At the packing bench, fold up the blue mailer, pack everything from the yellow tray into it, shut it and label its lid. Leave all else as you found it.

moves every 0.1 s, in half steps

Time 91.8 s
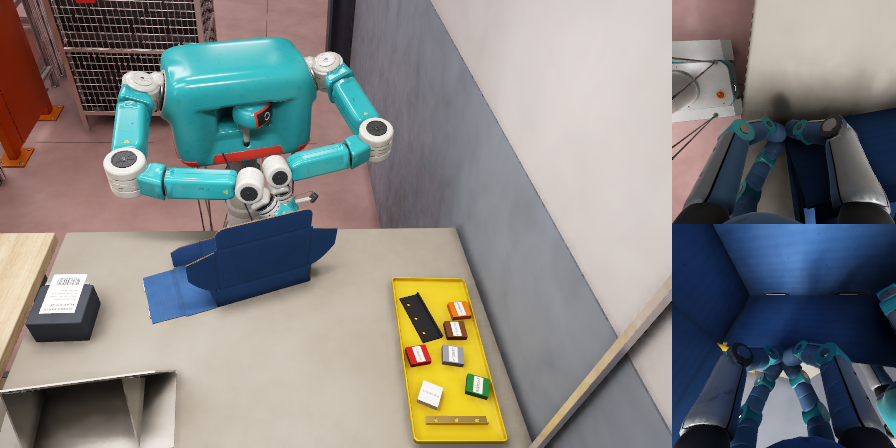C544 R494745480558582495541477588000t500492621i507500618m500506623r491500622e390699485 L484764503514598488587482454004t500511620i506500618m500493618r485500620e542702539

R494538497t500507497i493500498m500484495r512500493 Lt501491495i492500496m500508496r507507497
R494544497t500517490i480500487m500472478r526500481 Lt501491495r507507497
R494550497t500517489i478500485m500467478r526500481 Lt501491495r508507497
R492552495t500512493i482500490m500472484r520500487 Lt501491495r508507497
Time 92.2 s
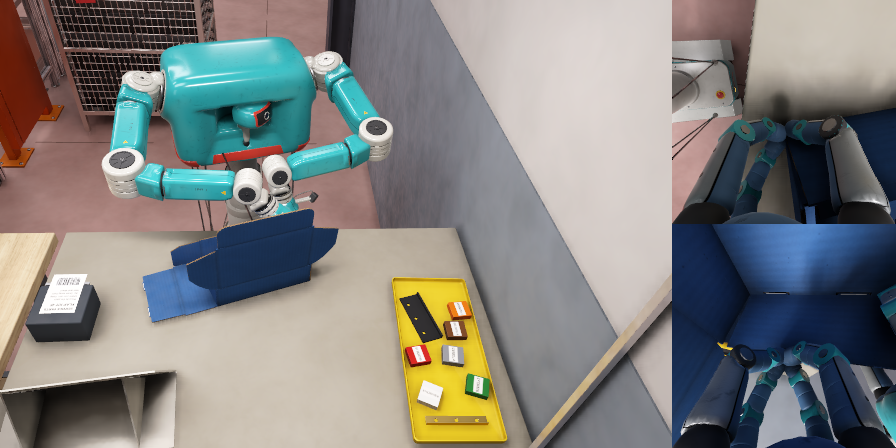C544 R494745480560580495540476588000t500495620i506500618m500506624r494500621e389699485 L484764503514598487587481454004t500511620i506500618m500493619r485500620e542702540

Rt500513492i481500489m500471483r521500486 Lt501491495r508507497
Rt500511494i482500491m500473485r519500489 Lt501491495r508507497
Rt500507496i488500495m500480490r513500493 Lt501491495r508507496
Rt500501500i497500501m500491497r503500499 Lt501491495r508507496
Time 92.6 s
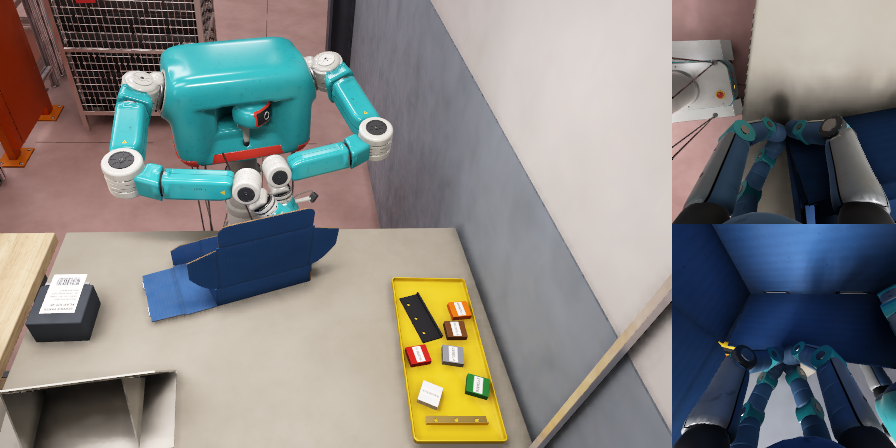C544 R493744480560580495540476588000t500494622i506500620m500504626r494500622e389700485 L484764503514598487587481454004t500511620i506500619m500493619r485500620e542702540

Lt501490495r508507496
Ri498500500m500494494 Lt501490495r508507496
Rt500502498 Lt501490495r508507497
Lt501494497i493500496m500507496r507506497
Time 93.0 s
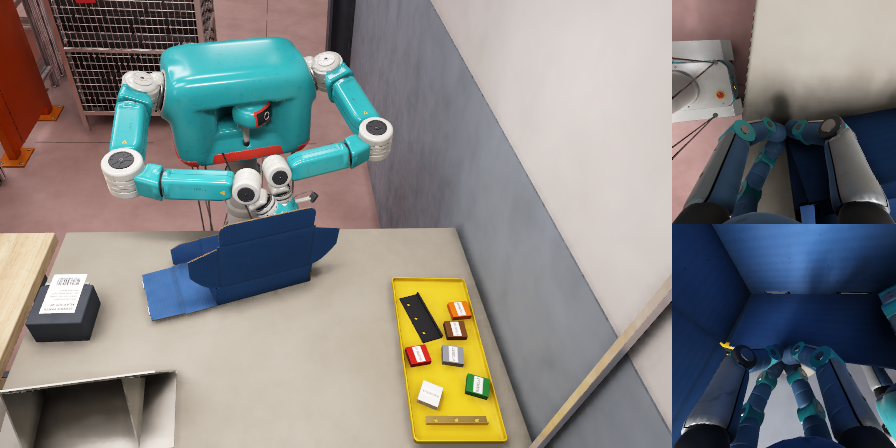C544 R493744480560580494540476588001t500492623i505500620m500507626r492500623e389700485 L484764503514598487587481454003t500510620i506500619m500493619r485500620e542702540

Lt501496498i496500498m500505498r505505498
Lt501497499i498500499m500503499r504505499
Rm500491496 Lt501498499i499500500m500502500r502504500
Rt500502499 Lt501498499i499500500m500501500r502504500
Ri500500501 Lr502503500
Lt501497499r502503500
Li499500500r502503500
Rm500491496 Lm500501500r502503500
Rt500498501i507500504m500502499r498500501 Li498500499m500502499r503503499
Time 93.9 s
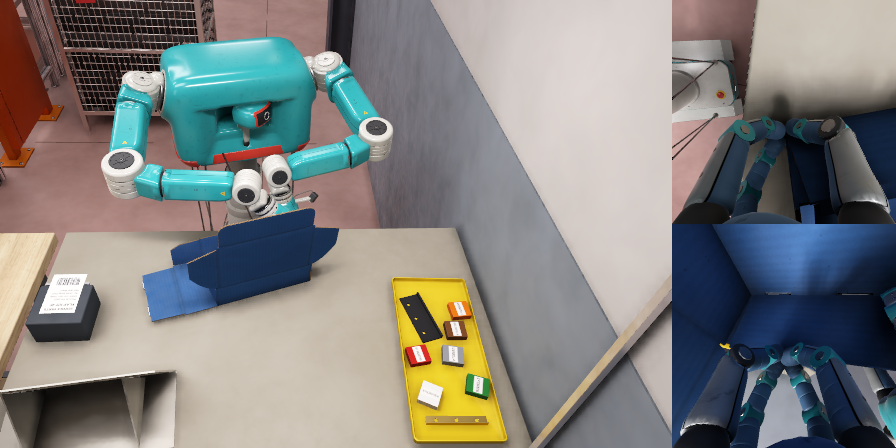C544 R493745480560580495540476588003t500492622i504500620m500508625r492500623e389700485 L484764504514598488587481454006t500511621i508500620m500492620r484500622e542702539

R495536499i508500504r498500500 Lt501494497i493500496m500507496r508503496
R496520500i509500505m500502498 Lt501493496i491500495m500508495r510504495
R498500504i510500506 Lm500508495r510504495
R498484504t500498500i514500507m500502500r498500500 L501504502t501493497m500508496r510504496
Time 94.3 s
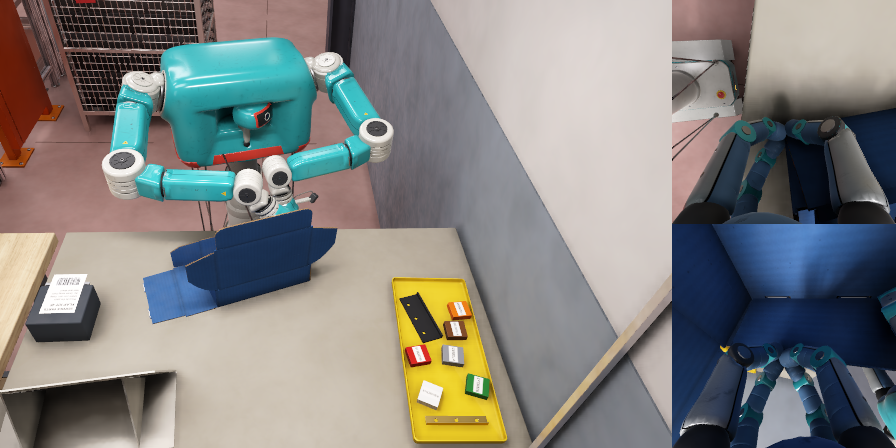C544 R493745479557582495542476588009t500489623i504500619m500511623r491500623e390699485 L484764503514598488587482454004t500510621i506500620m500493620r485500621e542702539

R499482503502496503500i515500507 Lt501494497r510504496
R498490501505494504500t500497500i512500504m500503500r496500500 Lt501494497r510504496
R496498500506494506500i503500500 Lt501493497r510504496
R496500500506492506500t500497500i499500498m500503500r496500500 Lt501494497r510504496
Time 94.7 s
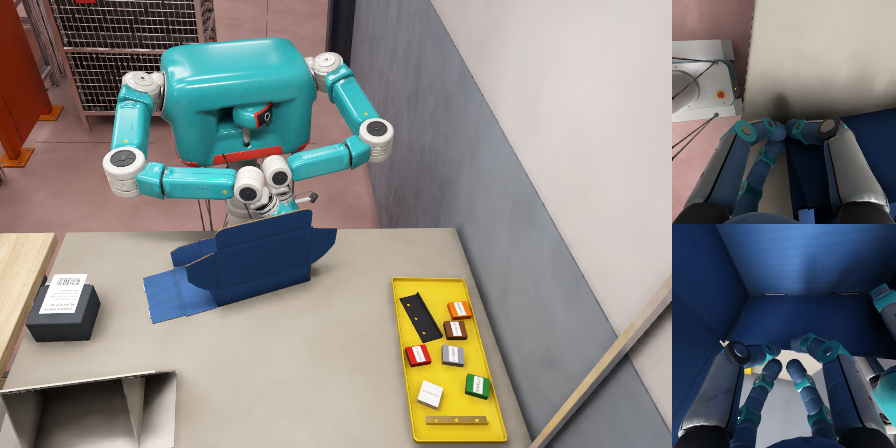C544 R492743480555584499539475589013t500487623i518500625m500513623r488500623e391697485 L484764503514598488587482454004t500510621i506500620m500493620r485500621e542702539

R496500500506492506500m500503501 Lt501494497r510504496
R497502502506494506500t500497500i500500499m500503501r497500501 Lt501494497r510504496
R497502502506494506500t500497500i502500499m500503500r496500500 Lt501494497r510504496
R497500502505492504500r497500500 Lt501494497r510504496
